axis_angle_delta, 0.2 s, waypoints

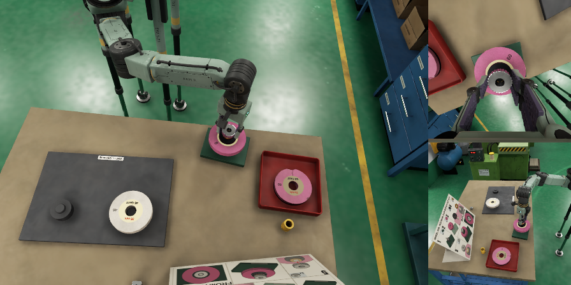R 581 533 129, 0 0 -100, -30 -95 0, 44. Camera 1104 543 951, -49 -5 -87, -22 97 7

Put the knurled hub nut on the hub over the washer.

position: 0.0 -0.1 -0.2; rotation: -0.01 0.01 -1.00 23.5; gripper: 3.5
